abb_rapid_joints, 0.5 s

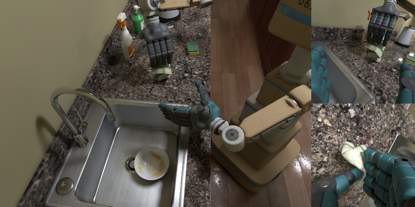R joints 21 50 83 -109 96 113, 524 -427 999, 12 37 -92, 29 87 39, 1, tips 0 -15 178, 43 12 183, 14 12 183, -14 12 183, -43 12 183. L joints 48 -4 25 92 -74 -6, 593 -168 990, -1 -99 -11, -97 -2 23, 156, tips 0 97 180, 43 -93 183, 14 -93 183, -14 -93 183, -43 -93 183. Torso joints 640. Camera 974 258 1650, -32 -56 -77, -81 58 -8
T_ROB_R: MoveAbsJ [20.7,49.6,82.9,-109.3,96.3,113.0], vmax, fine, tool0;
T_ROB_R: g_MoveTo 0.7;
T_ROB_R: Set_thumb [0.0,-14.9,177.8];
T_ROB_R: Set_index [42.7,11.6,182.7];
T_ROB_R: Set_middle [14.2,11.6,182.7];
T_ROB_R: Set_ring [-14.2,11.6,182.7];
T_ROB_R: Set_little [-42.7,11.5,182.7];
T_ROB_L: MoveAbsJ [47.9,-4.3,25.1,91.7,-74.1,-6.1], vmax, fine, tool0;
T_ROB_L: g_MoveTo 156.4;
T_ROB_L: Set_thumb [0.0,96.6,180.2];
T_ROB_L: Set_index [42.7,-93.4,183.4];
T_ROB_L: Set_middle [14.2,-93.4,183.4];
T_ROB_L: Set_ring [-14.2,-93.4,183.4];
T_ROB_L: Set_little [-42.7,-93.4,183.4];
Set_torso [640.1];

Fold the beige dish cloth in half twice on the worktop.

T_ROB_R: MoveAbsJ [20.8,50.2,83.0,-107.7,96.0,113.2], vmax, fine, tool0;
T_ROB_R: g_MoveTo 0.0;
T_ROB_R: Set_thumb [0.0,-0.5,171.5];
T_ROB_R: Set_index [42.7,4.7,180.4];
T_ROB_R: Set_middle [14.2,4.8,180.4];
T_ROB_R: Set_ring [-14.2,4.8,180.4];
T_ROB_R: Set_little [-42.7,4.7,180.4];
T_ROB_L: MoveAbsJ [47.9,-4.3,25.2,91.6,-74.1,-6.0], vmax, fine, tool0;
